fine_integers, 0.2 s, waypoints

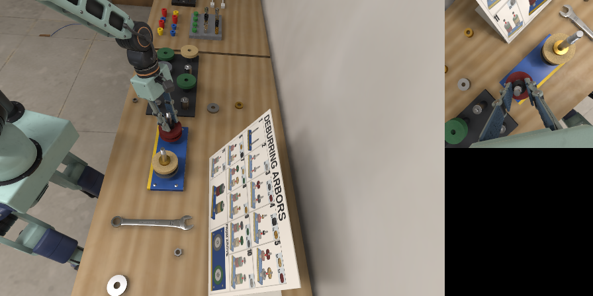R 367 266 113, 25 -7 -97, -27 -96 0, 32. Base. Camera 600 -221 758, -6 56 -83, 97 23 9
36651,26558,11326,30499,-4129,4010,3206,0,0,0

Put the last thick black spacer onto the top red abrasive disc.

36496,26680,11004,30658,-3988,3867,2174,-3,-1,1
